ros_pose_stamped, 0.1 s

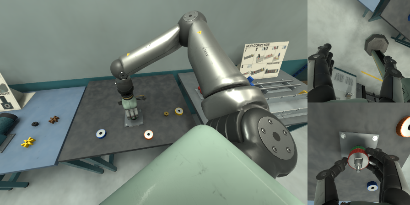R 488 -151 70, -1 0 -100, -95 32 1, 52, tips 0 -36 145, 23 25 146, 0 33 147, -23 25 146. L 344 444 353, 0 0 -100, 0 -100 0, 126, tips 0 76 145, 23 -74 147, 0 -74 147, -23 -74 147. Base. Head -36 50. Camera 116 -44 603, 52 -38 -77, -59 -81 0
right_pose: {position: {x: 0.4877, y: -0.1510, z: 0.0696}, orientation: {x: 0.581, y: -0.814, z: -0.004, w: 0.003}}
right_gripper: {position: 0.0519}
right_thumb: {thumb_x: 0.0000, thumb_y: -0.0361, thumb_z: 0.1449}
right_index: {index_x: 0.0230, index_y: 0.0253, index_z: 0.1465}
right_middle: {middle_x: 0.0000, middle_y: 0.0335, middle_z: 0.1471}
right_ring: {ring_x: -0.0230, ring_y: 0.0251, ring_z: 0.1462}
left_pose: {position: {x: 0.3438, y: 0.4436, z: 0.3533}, orientation: {x: 1.000, y: 0.000, z: -0.001, w: 0.001}}
left_gripper: {position: 0.1261}
left_thumb: {thumb_x: 0.0000, thumb_y: 0.0757, thumb_z: 0.1449}
left_index: {index_x: 0.0230, index_y: -0.0741, index_z: 0.1465}
left_middle: {middle_x: 0.0000, middle_y: -0.0741, middle_z: 0.1465}
left_ring: {ring_x: -0.0230, ring_y: -0.0741, ring_z: 0.1465}
base: {forward: 0.0000, left: 0.0000, turn_left: 0.000}
head: {pan: -0.630, tilt: 0.873}

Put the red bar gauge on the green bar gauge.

right_pose: {position: {x: 0.4882, y: -0.1511, z: 0.0709}, orientation: {x: 0.578, y: -0.816, z: -0.004, w: 0.003}}
right_gripper: {position: 0.0536}
right_thumb: {thumb_x: 0.0000, thumb_y: -0.0371, thumb_z: 0.1449}
right_index: {index_x: 0.0230, index_y: 0.0271, index_z: 0.1468}
right_middle: {middle_x: 0.0000, middle_y: 0.0355, middle_z: 0.1471}
right_ring: {ring_x: -0.0230, ring_y: 0.0268, ring_z: 0.1464}
left_pose: {position: {x: 0.3438, y: 0.4435, z: 0.3535}, orientation: {x: 1.000, y: 0.000, z: -0.001, w: 0.000}}
base: {forward: 0.0000, left: 0.0001, turn_left: 0.000}
